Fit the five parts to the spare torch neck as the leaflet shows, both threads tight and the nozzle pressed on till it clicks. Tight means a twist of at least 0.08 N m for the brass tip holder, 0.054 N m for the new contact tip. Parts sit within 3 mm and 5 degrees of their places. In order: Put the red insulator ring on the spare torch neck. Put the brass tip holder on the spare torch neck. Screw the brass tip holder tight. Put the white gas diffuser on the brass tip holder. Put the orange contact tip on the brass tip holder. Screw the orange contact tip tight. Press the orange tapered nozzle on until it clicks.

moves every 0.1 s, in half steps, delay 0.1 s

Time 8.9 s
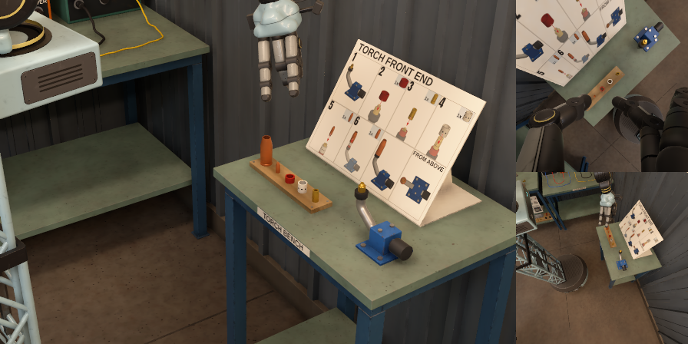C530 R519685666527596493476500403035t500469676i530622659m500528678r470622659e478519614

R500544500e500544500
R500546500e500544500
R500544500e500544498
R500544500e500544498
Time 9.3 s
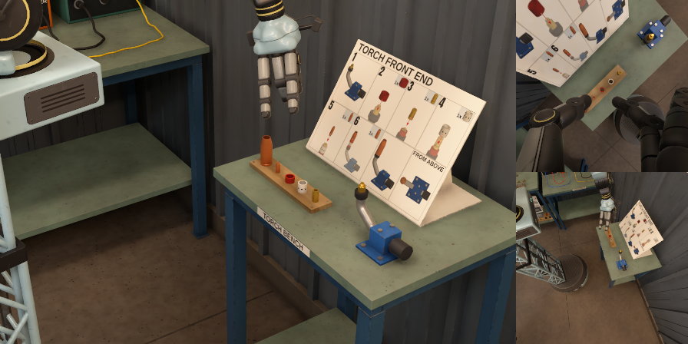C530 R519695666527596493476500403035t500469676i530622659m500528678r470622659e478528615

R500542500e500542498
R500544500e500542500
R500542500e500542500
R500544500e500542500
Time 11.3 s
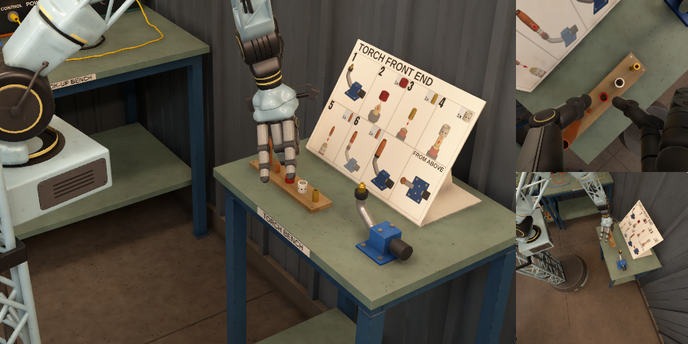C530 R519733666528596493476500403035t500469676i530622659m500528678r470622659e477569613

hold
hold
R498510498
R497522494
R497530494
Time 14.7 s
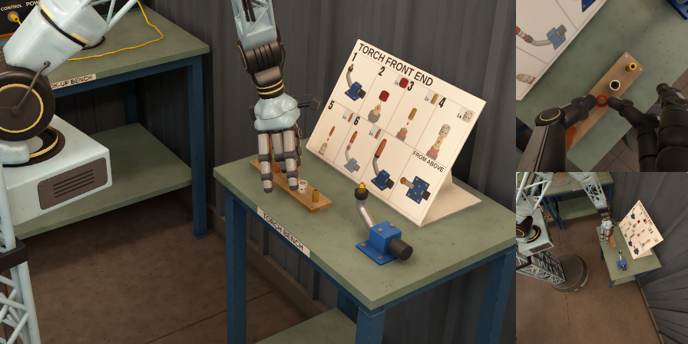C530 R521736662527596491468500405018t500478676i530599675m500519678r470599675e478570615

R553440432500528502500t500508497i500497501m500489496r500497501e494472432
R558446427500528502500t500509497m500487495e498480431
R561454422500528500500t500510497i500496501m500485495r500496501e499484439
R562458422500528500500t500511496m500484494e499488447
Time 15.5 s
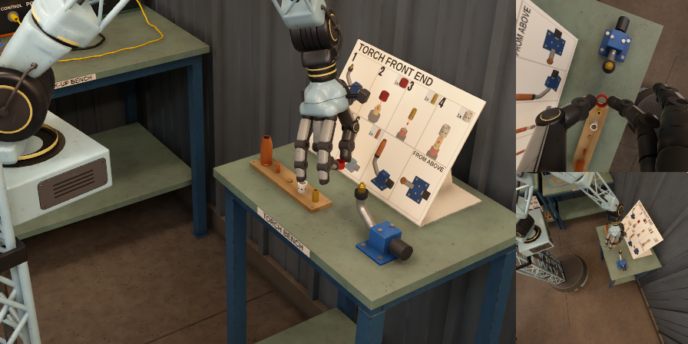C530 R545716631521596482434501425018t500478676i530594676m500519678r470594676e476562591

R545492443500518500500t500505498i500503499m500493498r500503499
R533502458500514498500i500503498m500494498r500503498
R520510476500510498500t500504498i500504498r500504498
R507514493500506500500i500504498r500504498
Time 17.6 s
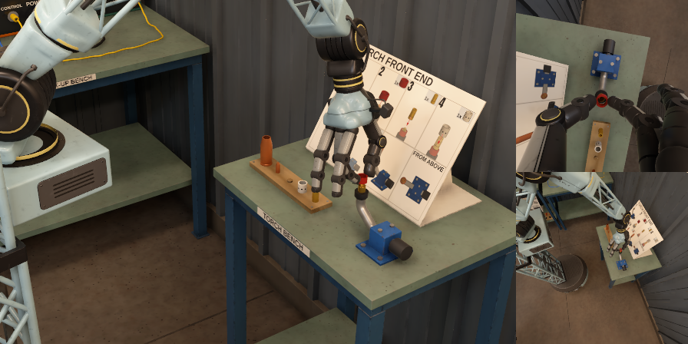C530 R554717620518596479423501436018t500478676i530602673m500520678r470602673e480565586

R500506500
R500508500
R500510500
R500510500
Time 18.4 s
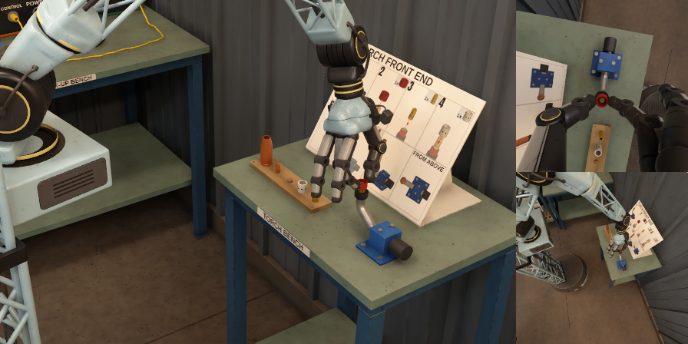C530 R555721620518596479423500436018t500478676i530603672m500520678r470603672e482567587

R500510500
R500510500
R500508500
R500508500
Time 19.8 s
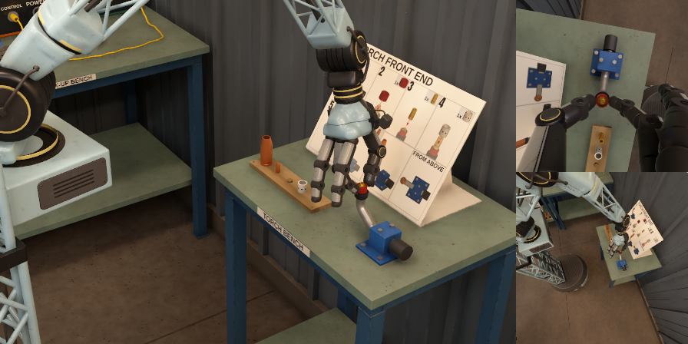C530 R555723620518596479423501436021t500477676i530603672m500521678r470603672e483569588

R500498500t500496500m500503500
R500490500t500494500i500507496m500505500r500507496
R498480502t500499500i500513491m500501500r500513491
R488472512503504504500i500515490m500499500r500515490
R476470526505510507500i500513491r500513491
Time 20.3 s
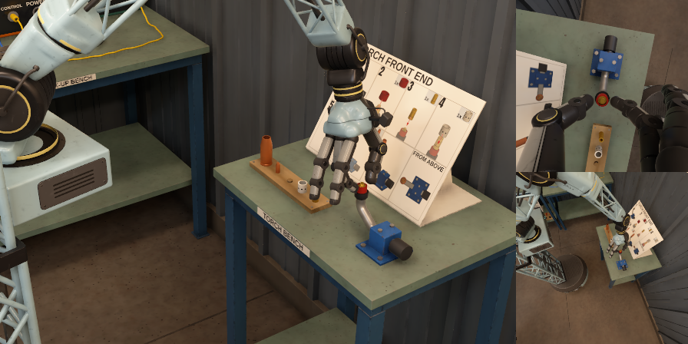C530 R554722621518596479424500436029t500473676i530609669m500525678r470609669e482568587

R461488545510516510500i500509493r500509493
R446512560512518512500i500505496r500505496
R439532570515520514500i500502498r500502498
R441540567517520513500i500504496r500504496
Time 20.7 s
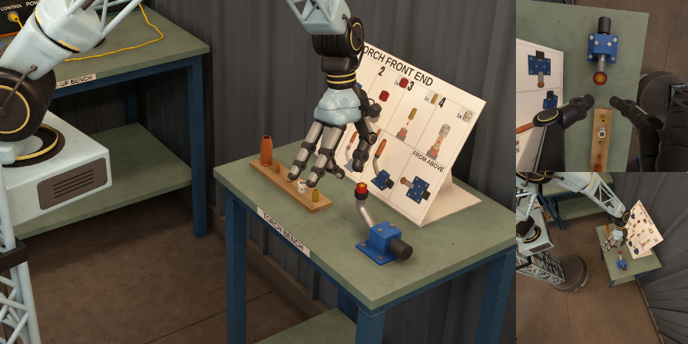C530 R546719629510598484417499444025t500475676i530621660m500523678r470621660e481566587

R449546556517518513500i500503497r500503497
R459550544514516512500i500504497r500504497
R473550531512514510500
R483546519509510506500i500502498r500502498
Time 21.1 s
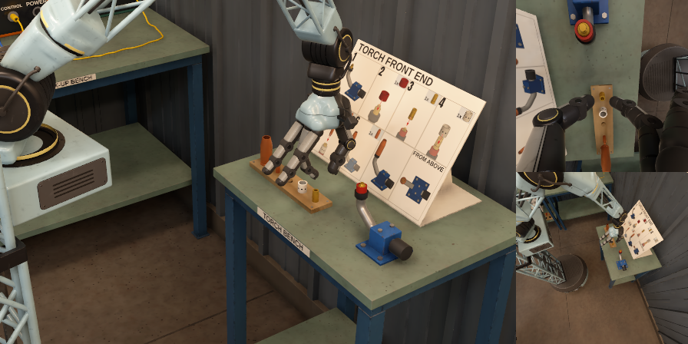C530 R535728641500600493411497455025t500475676i530623659m500523678r470623659e485571589

R491534508507506505500
R496522503505504503500
R500512500
hold
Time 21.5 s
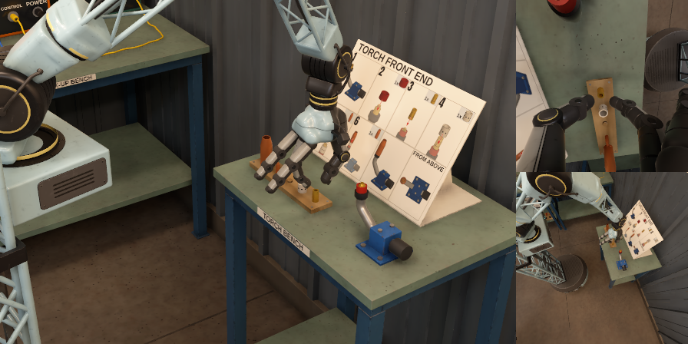C530 R533736644496600498408495460025t500475676i530625657m500523678r470625657e490577588

R500504498
hold
hold
hold
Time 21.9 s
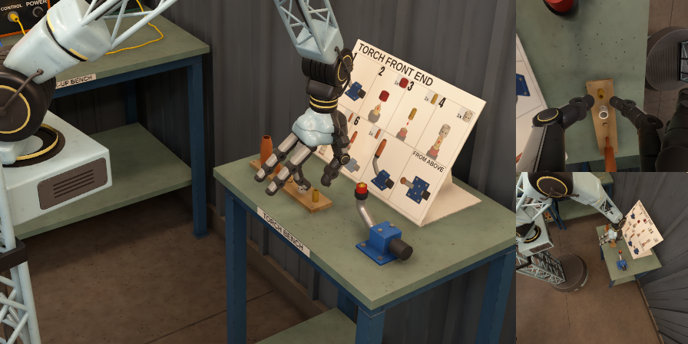C530 R533737644496600498408495460025t500475676i530625657m500523678r470625657e490577588

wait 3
R498506502
R498514502
R500520502
R500524500
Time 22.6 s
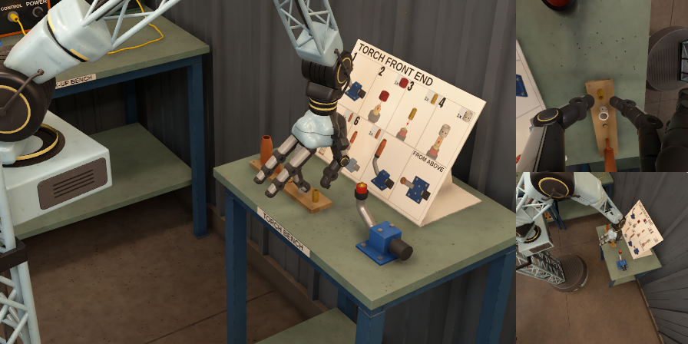C530 R533739644496600498408495460025t500475676i530625657m500523678r470625657e491578589

R500524500
R500520500t500501500m500498500
R500514500t500504500m500495500
R500510500
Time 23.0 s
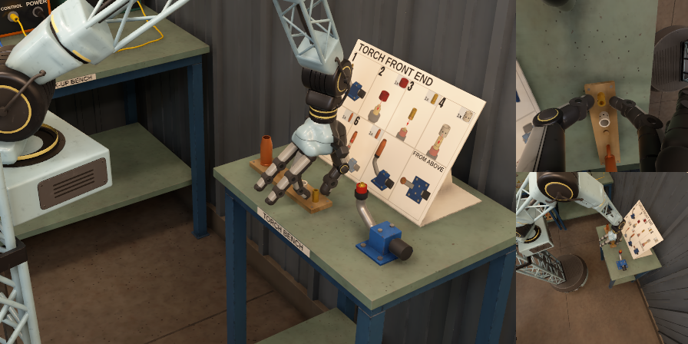C530 R533743644495600498408495460024t500475676i530625657m500522678r470625657e493581590

Rt500504500m500495500
Rt500504500m500495500
Rt500504500
Rt500504500m500497500
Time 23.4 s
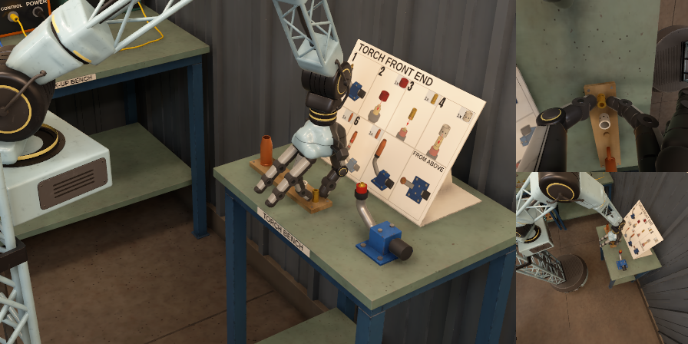C530 R533744644496600498408495460013t500480676i530625657m500516678r470625657e494582590

Rt500502499i500499501m500495498r500499501
Rt500506497i500494505m500487495r500494505
Rt500511495i500493506m500481491r500493506
Ri500492506r500492506
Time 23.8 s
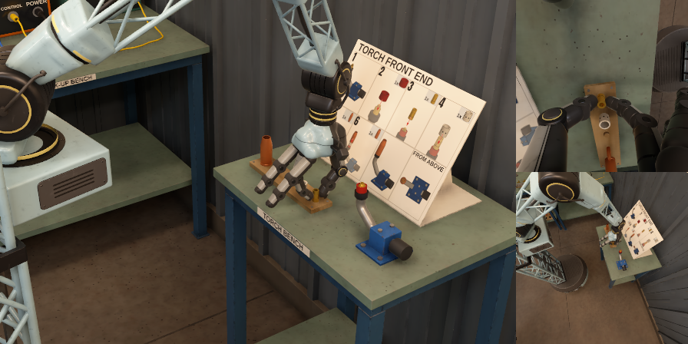C530 R533744644496600498408495460010t500481675i530621660m500514678r470621660e494582590

Rt500512496i500492506m500481492r500492506
Rt500512495i500492506r500492506
R500498500i500492505r500492505
R500488500i500492505r500492505
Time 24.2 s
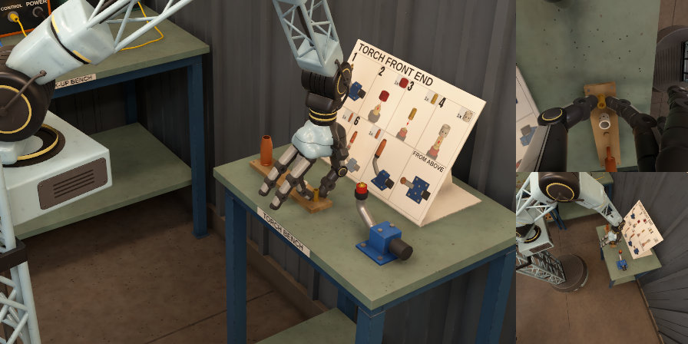C530 R533744644496600498408495460009t500481675i530612667m500514677r470612667e494582590

R500476500i500492505r500492505
R505454493500498500500i500492505r500492505
R511436484i500492505r500492505
R527422467500498500500
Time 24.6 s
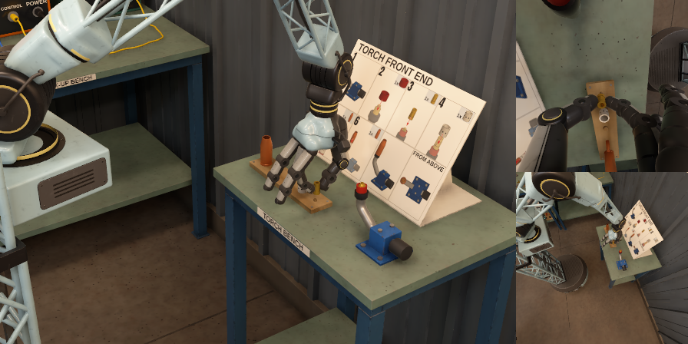C530 R534737643496600498409496459009t500482675i530602673m500514678r470602673e492579589

R539420455
R553424442500498502500
R556432437500498502500
R556446435500496500500
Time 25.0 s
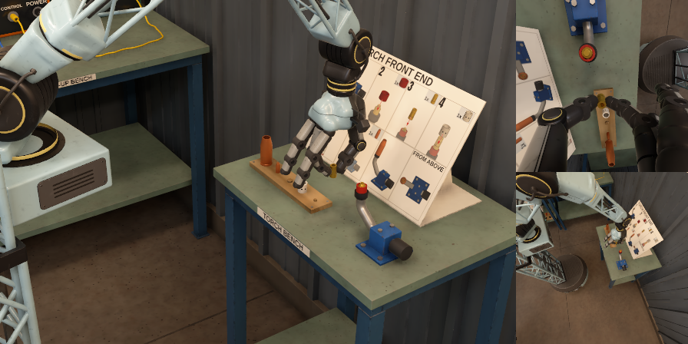C530 R543721633496600498409495458009t500482675i530598676m500514678r470598676e486572578

R552460440
R546478449e506514452
R537492459e514524451
R522506474e515522467
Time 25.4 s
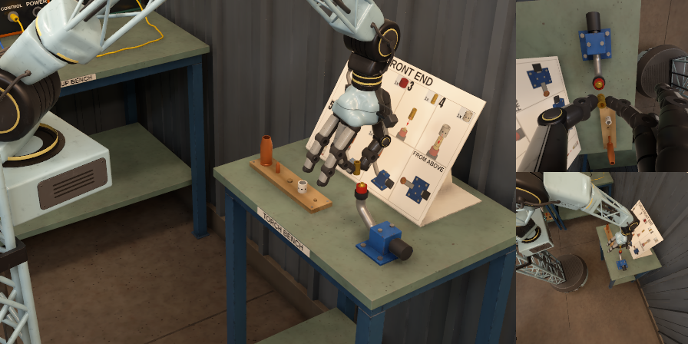C530 R553714622496600498410496457009t500482675i530598676m500514678r470598676e485571568

R508512490500498500500
R500512502
R500508500
hold
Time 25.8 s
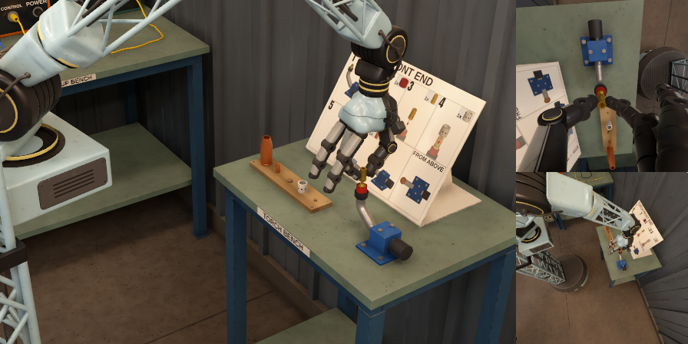C530 R555716620496600498410495456009t500482675i530598676m500514678r470598676e487575563

R500502500
hold
hold
hold
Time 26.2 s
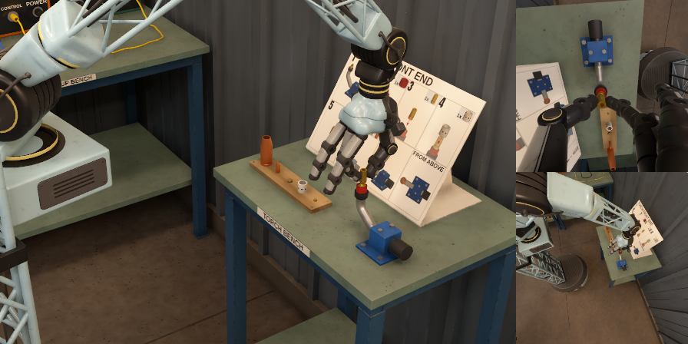C530 R555717620496600498410495456009t500482675i530598676m500514678r470598676e487575564

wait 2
R498500502498500502500
R498500502494500503500
R500502502494500503500
R500504502
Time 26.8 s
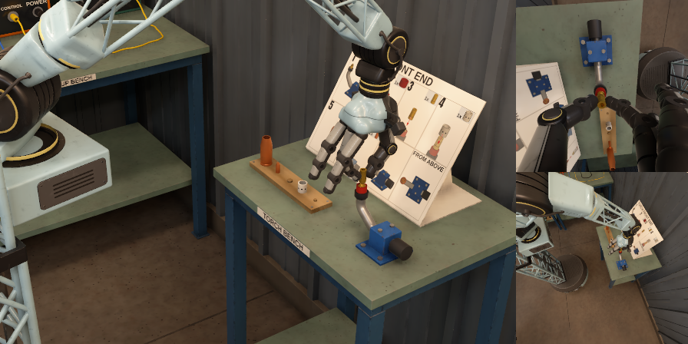C530 R555717620495600497410494456009t500482675i530598676m500514678r470598676e488575565

R500504498
R500504498
R500504500
R500504500
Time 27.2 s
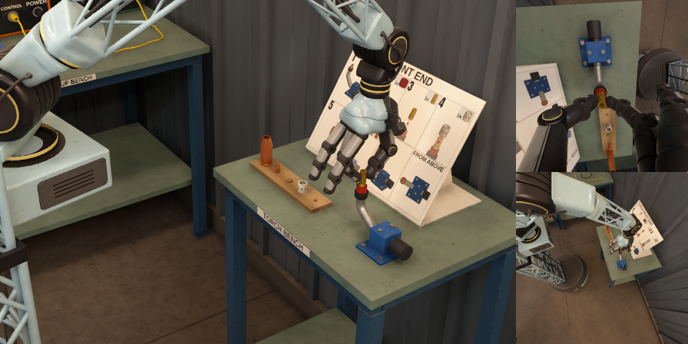C530 R555717620494600496410493456009t500482675i530598676m500514678r470598676e489576565

hold
R500502500
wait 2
R500502500505512493500
R500502498508530486500
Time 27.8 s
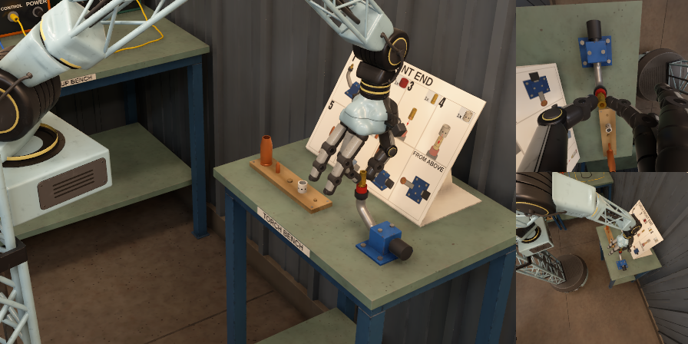C530 R555718620494600496410493456009t500482675i530598676m500514678r470598676e489576566

R500500498506558489500t500510497i500500499m500482492r500501499
R500502500503582495500
R502502500502596498500
R502500500500600498500i500497501r500498501
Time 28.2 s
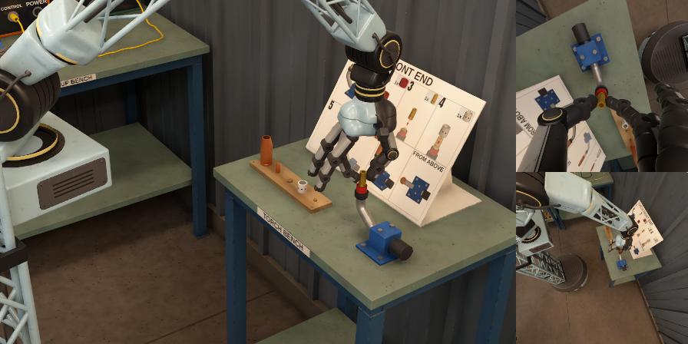C530 R555718620500600500400500493009t500482675i530597675m500514677r470598675e485572568

R502500500500602500500
R502502500500604500500
R502500500500606500500t500510496m500484493
R500500500500606500500r500499500
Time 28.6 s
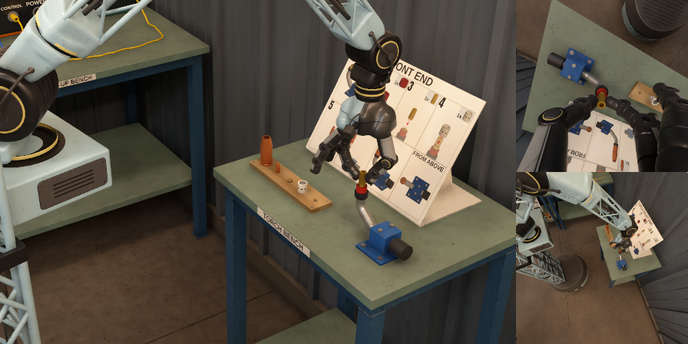C530 R555718620500600501421500562009t500482675i530595676m500514677r470597676e483568578

R500500500500606500500m500484494
R500500500498606500500r500499500
R500500500498606500500
R500500500500606500500
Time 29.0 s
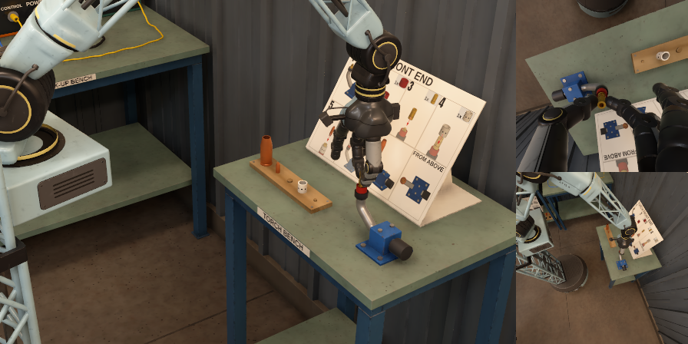C530 R555718620500600501488499599009t500482675i530595676m500515678r470595676e480566589

R500500500500604500500
R500500500500604500500
R500500500500604500500t500509497m500485494r500499500
R500500500500606500500m500486494
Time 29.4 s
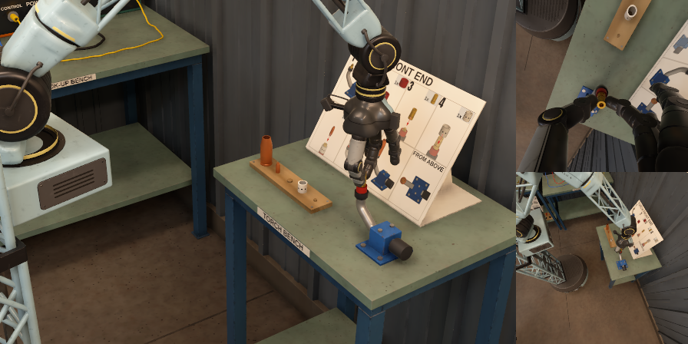C530 R555718620500600501560500580009t500482675i530595676m500514678r470595676e478565599

R500500502498606500500
R500500502498604500500t500509497
R500500502500604500500
R498500500500606500500
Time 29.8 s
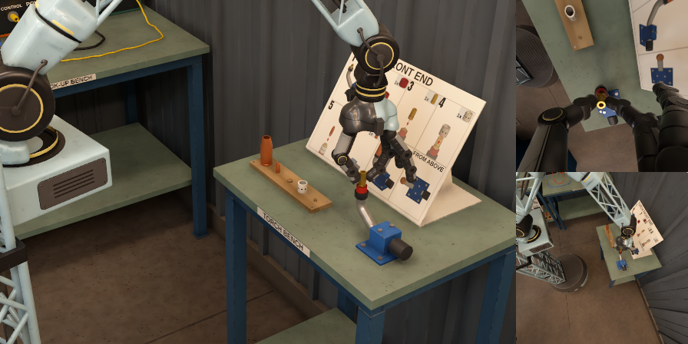C530 R556718619500600500599500515010t500481676i530595676m500514677r470594676e475566609

R498500502500606500500t500509496m500487495
R498502502500604500500
R500500502500604500500
R500500502500604500500t500508497m500487495
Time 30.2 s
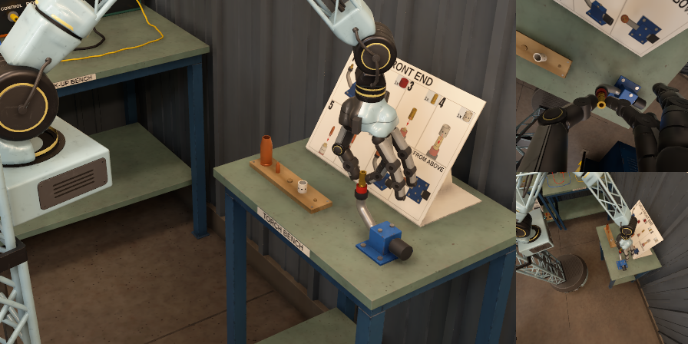C530 R555718619500600500581500442010t500481675i530595676m500514678r470594676e473567619

R501500504500602500500t500509497
R500500502500600500500m500486494
R501500504500600500500
R501500504500600500500
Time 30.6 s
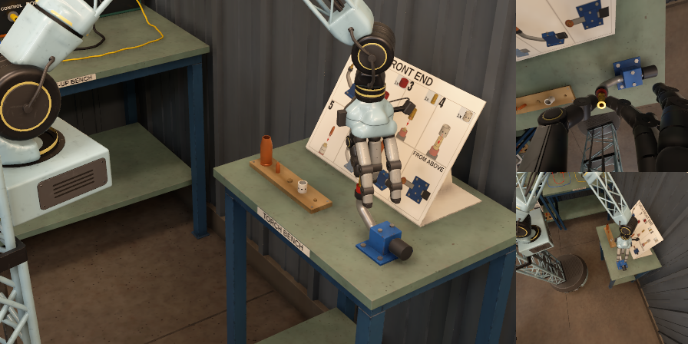C530 R555718619500600500520500402010t500481676i530595676m500515678r470594676e471570630

R500502502500600500500
R500500502500600500500
R500500502500598500500e489530555
R500500502500598500500t500507497m500486495
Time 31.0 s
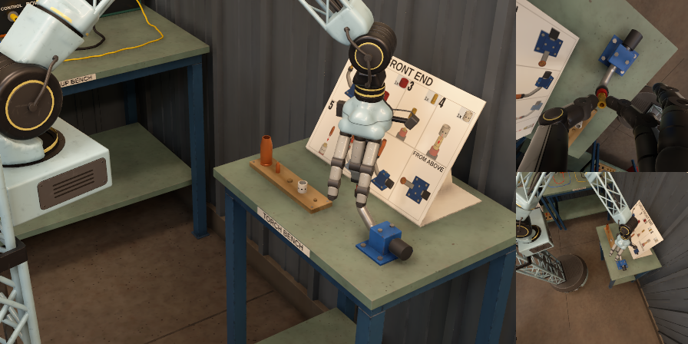C530 R555718619500600500449500414010t500482675i530595676m500515678r470594676e468575640

R501502504500596500500
R500500502500596502500
R500500502500582502500m500486495
R500502502500556500500
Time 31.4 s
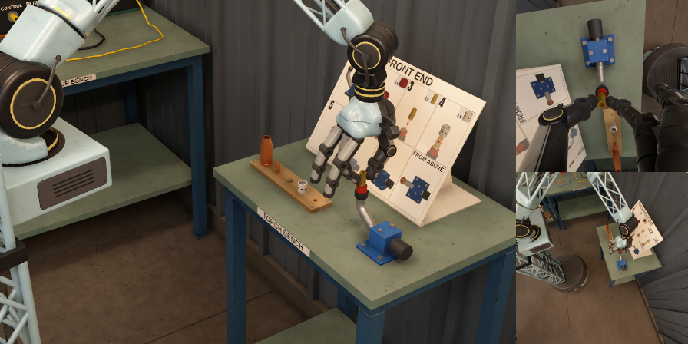C530 R555718619500600500405500469010t500482675i530595676m500515678r470594676e466581650

R500500502500530500500m500487495
R500500502500512500500
hold
hold
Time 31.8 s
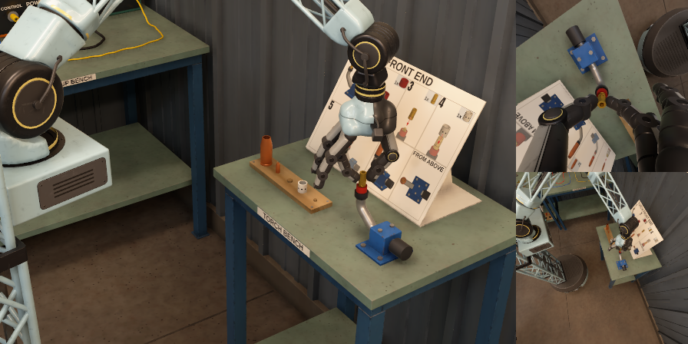C530 R555718619500600500400500497010t500482675i530595676m500515678r470594676e466584653

R500502502500504500500t500506498m500489496
R500504500500506500500t500502499m500496499
R500502500500488500500t500499500m500501500
R500502500500462500500
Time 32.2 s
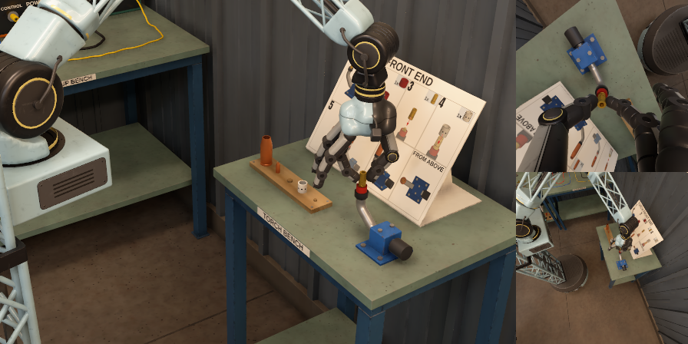C530 R555718619500600500400500500010t500482676i530595676m500515678r470594676e465584654

R500502500500434500500t500499500m500501500
R500502498500416500500t500499500
R500500498500406500500t500497500i500502499m500503500r500502499
R500500500500404500500t500497500m500503500
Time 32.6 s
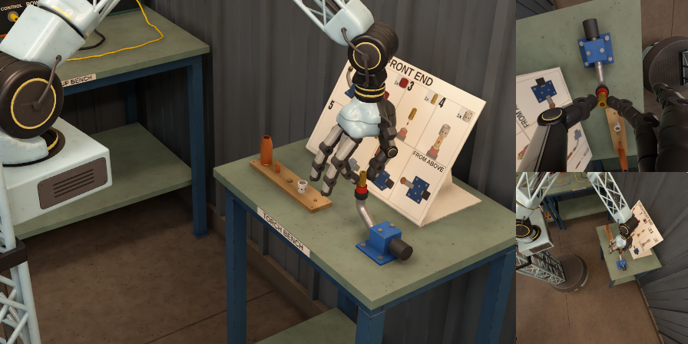C530 R555719619500600500409500460014t500480676i530595676m500518678r470594676e467580648

R500500500500404500500
R500500500500404500500i500513493m500502500r500513493e509478458
R500498498500402500500i500520488r500520489
R500498500500400500500i500520488
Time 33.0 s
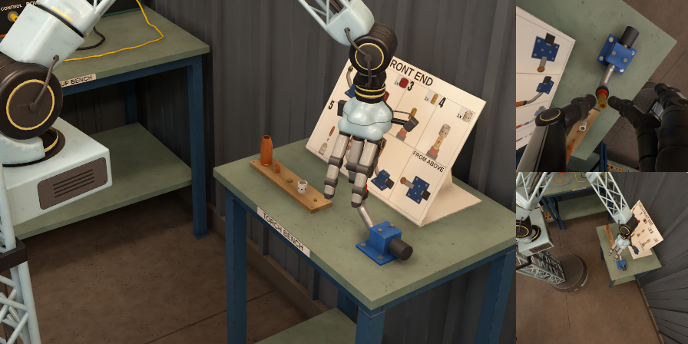C530 R555719619500600500457500410019t500477676i530599674m500520678r470598674e469575639

R500498500500400500500i500516489r500514491
R500500500502400500500i500510493r500511492
R500500500502400500500i500506495r500508493
R500500498500398500500
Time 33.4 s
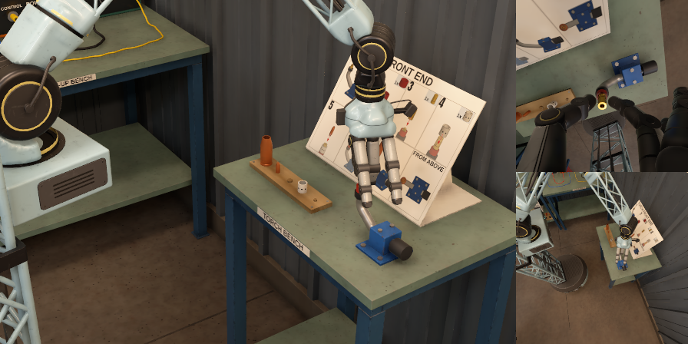C530 R555719619500600500528500404020t500477676i530622660m500521678r470620661e471570629

R502498500500398500500i500502498r500504497
R500500500500398500500r500503497
R500500500500398500500r500504496
R500498500500396500500r500502498
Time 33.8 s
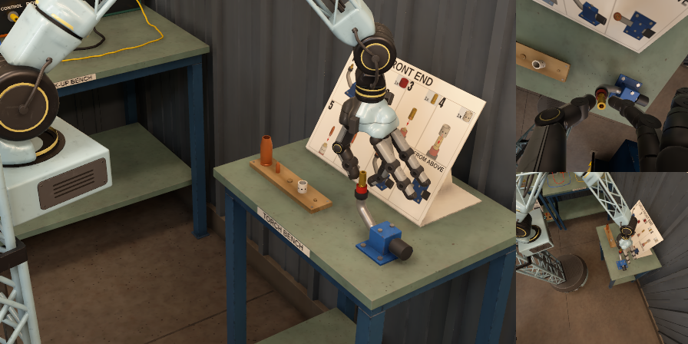C530 R556719619500600500586500449020t500477676i530623659m500521678r470623659e473567619

R500498500500394500500r500501499
R500500498500394500500
R500500498500394500500
R500500500500394500500
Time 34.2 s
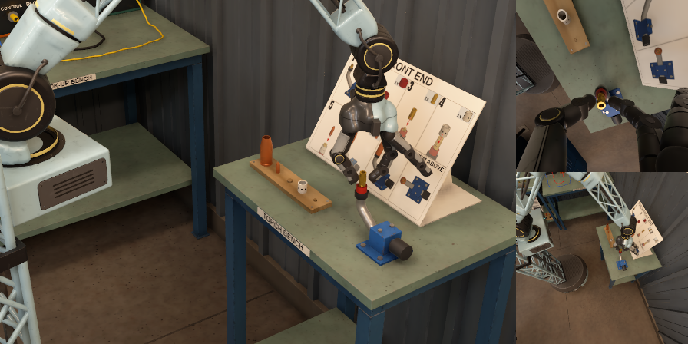C530 R556719619500600500597500524020t500477676i530623659m500521678r470624657e476566608

R498500500500394502500
R498500500500396502500
R500500500500396500500
R500500500500394500500
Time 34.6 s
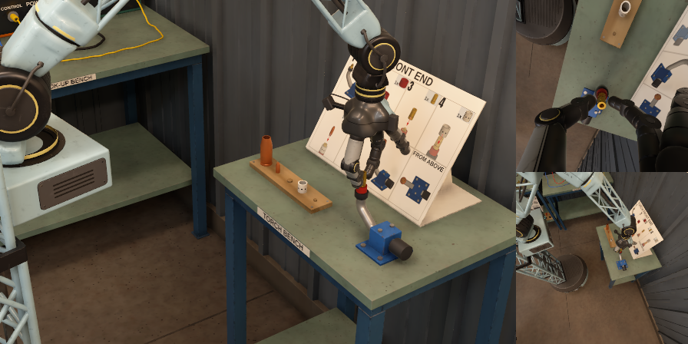C530 R555719620500600500552500585020t500477676i530623659m500521678r470624657e478565598

R500500500500394500500
R500500500500394500500
R500500500500394500500
R498500500500394502500
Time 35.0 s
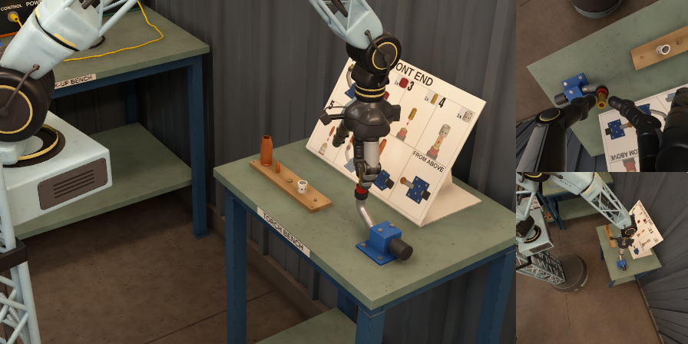C530 R555718620500600500477500597020t500477676i530623659m500521678r470624657e481566588

R500500498500396502500
R500500498500398500500
R500500500500400500500
R498500500500400500500
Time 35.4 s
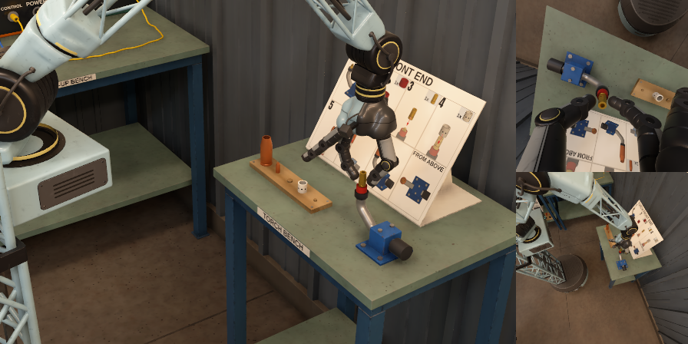C530 R555718619500600500416500554020t500477676i530623659m500521678r470624657e483569577

R500502500502400500500t500502500i500502498m500497500
R500500498500400502500t500505500m500494500
R500500500500406502500
R502500500500430500500t500502500m500499499
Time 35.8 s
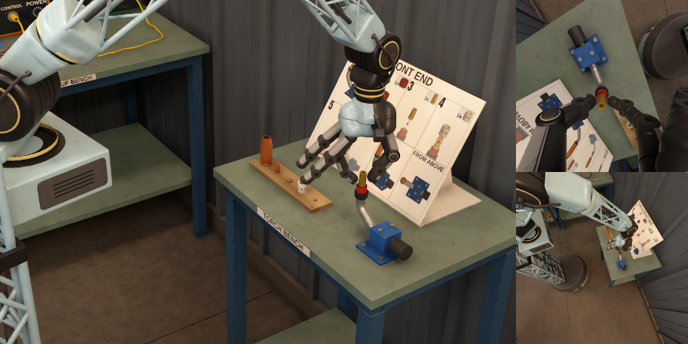C530 R555718619500600500401500484016t500479676i530622659m500519678r470624657e486572567

R500500500500460500500t500504498i500501499m500492496r500498502e507514470
R498500500500496500500t500509496i500498502m500484493r500493506e506512477
R500500500502528500500t500512495i500494505m500479492r500493506
R500500500502562500500t500514494i500492506m500478490r500492506
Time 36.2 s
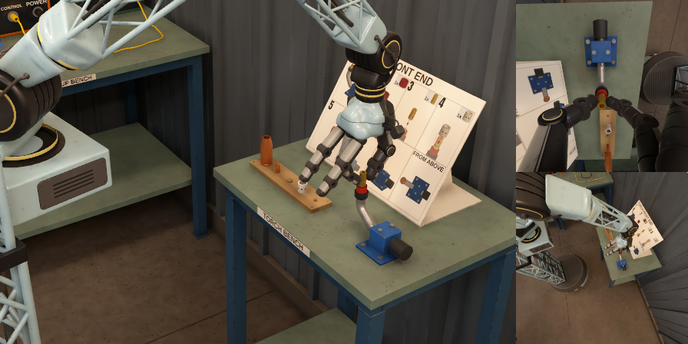C530 R555718619500600500412500453010t500481675i530621661m500515677r470622659e488576560

R500500502500586500500i500492506r500492506
R500500502500598500500t500514494i500494504r500492506
R500498502500600500500i500498501m500479491r500492505
R500498502500600500500r500492505
